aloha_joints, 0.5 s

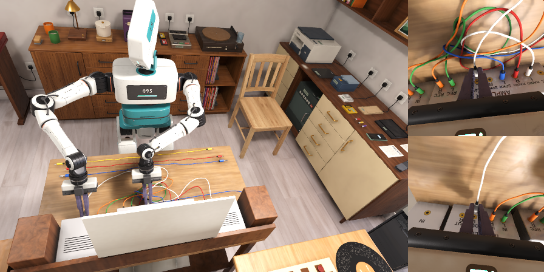R joints 101 46 -114 82 -96 55 -140, 639 -310 54, 42 0 -91, 0 100 0, 11. L joints 94 -1 -105 64 76 -69 71, 617 -35 53, 42 1 -91, 0 100 0, 10. Torso joints 305. Base. Camera 1222 -79 1151, -65 27 -71, 23 96 16
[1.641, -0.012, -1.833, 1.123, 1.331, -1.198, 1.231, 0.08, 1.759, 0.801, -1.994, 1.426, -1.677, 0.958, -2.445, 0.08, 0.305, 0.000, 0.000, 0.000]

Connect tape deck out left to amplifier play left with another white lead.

[1.634, -0.030, -1.826, 1.077, 1.337, -1.197, 1.204, 0.00, 1.753, 0.787, -1.989, 1.401, -1.668, 0.959, -2.458, 0.00, 0.305, 0.000, 0.000, 0.000]
